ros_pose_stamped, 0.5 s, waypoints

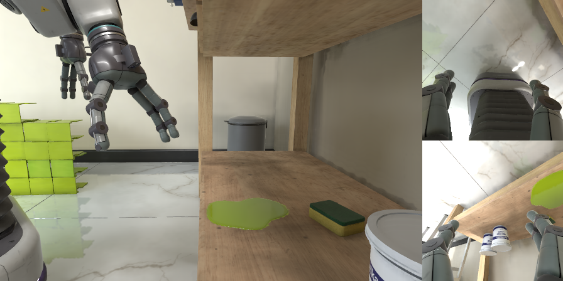R 344 -361 213, 4 -44 -90, 98 21 -6, 119, tips 0 -69 146, 12 67 147, -12 67 147. L 407 78 276, 0 0 -100, 0 -100 0, 126, tips 0 75 145, 12 -74 147, -12 -74 147. Camera 139 -709 278, 72 67 -18, 69 -73 0
right_pose: {position: {x: 0.3441, y: -0.3614, z: 0.2131}, orientation: {x: 0.608, y: 0.762, z: -0.162, w: 0.157}}
right_gripper: {position: 0.1191}
right_thumb: {thumb_x: 0.0000, thumb_y: -0.0689, thumb_z: 0.1457}
right_index: {index_x: 0.0115, index_y: 0.0673, index_z: 0.1466}
right_middle: {middle_x: -0.0115, middle_y: 0.0673, middle_z: 0.1466}
left_pose: {position: {x: 0.4070, y: 0.0778, z: 0.2760}, orientation: {x: -1.000, y: 0.000, z: 0.001, w: 0.001}}
left_gripper: {position: 0.1261}
left_thumb: {thumb_x: 0.0000, thumb_y: 0.0751, thumb_z: 0.1454}
left_index: {index_x: 0.0115, index_y: -0.0741, index_z: 0.1465}
left_middle: {middle_x: -0.0115, middle_y: -0.0741, middle_z: 0.1465}

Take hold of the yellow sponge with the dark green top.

right_pose: {position: {x: 0.3416, y: -0.3617, z: 0.1853}, orientation: {x: 0.607, y: 0.763, z: -0.163, w: 0.152}}
right_gripper: {position: 0.1193}
right_thumb: {thumb_x: 0.0000, thumb_y: -0.0680, thumb_z: 0.1459}
right_index: {index_x: 0.0115, index_y: 0.0672, index_z: 0.1464}
right_middle: {middle_x: -0.0115, middle_y: 0.0672, middle_z: 0.1464}
left_pose: {position: {x: 0.4046, y: 0.0784, z: 0.2489}, orientation: {x: -1.000, y: 0.000, z: 0.006, w: -0.001}}
